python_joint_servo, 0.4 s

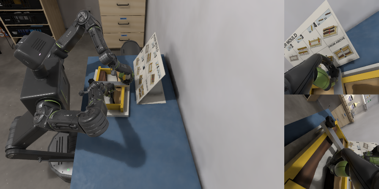R joints 126 34 -117 137 66 -40 35, 346 -23 47, 33 -8 -94, 23 97 0, 0, tips 15 51 122, 24 53 126, 5 38 118, -10 43 56, -22 42 51. L joints 130 20 -114 111 84 -70 94, 460 33 109, 0 1 -100, -100 -5 0, 26, tips 16 -26 124, 23 -69 125, 6 -66 125, -10 -43 56, -22 -42 51. Torso joints 280. Base. Camera 334 -766 946, 18 61 -77, 97 -24 4
right.servo_j([2.194, 0.598, -2.043, 2.400, 1.154, -0.693, 0.613])
right.gripper.move(0.000)
right.move_thumb(0.015, 0.051, 0.122)
right.move_index(0.024, 0.053, 0.126)
right.move_middle(0.005, 0.038, 0.118)
right.move_ring(-0.010, 0.043, 0.056)
right.move_little(-0.022, 0.042, 0.051)
left.servo_j([2.269, 0.352, -1.990, 1.943, 1.471, -1.215, 1.637])
left.gripper.move(0.026)
left.move_thumb(0.016, -0.026, 0.124)
left.move_index(0.023, -0.069, 0.125)
left.move_middle(0.006, -0.066, 0.125)
left.move_ring(-0.010, -0.043, 0.056)
left.move_little(-0.022, -0.042, 0.051)
torso.move(0.280)
base.move(0.000, 0.000, 0.000)

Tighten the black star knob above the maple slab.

right.servo_j([2.202, 0.595, -2.061, 2.387, 1.150, -0.675, 0.603])
right.move_thumb(0.018, 0.068, 0.113)
right.move_index(0.020, 0.041, 0.120)
right.move_middle(0.005, 0.040, 0.120)
right.move_ring(-0.010, 0.042, 0.057)
right.move_little(-0.022, 0.042, 0.050)
left.servo_j([2.154, 0.569, -1.917, 1.937, 1.567, -0.902, 0.810])
left.gripper.move(0.011)
left.move_thumb(0.019, -0.052, 0.115)
left.move_index(0.021, -0.052, 0.120)
left.move_middle(0.006, -0.060, 0.123)
left.move_ring(-0.011, -0.044, 0.055)
left.move_little(-0.021, -0.041, 0.051)
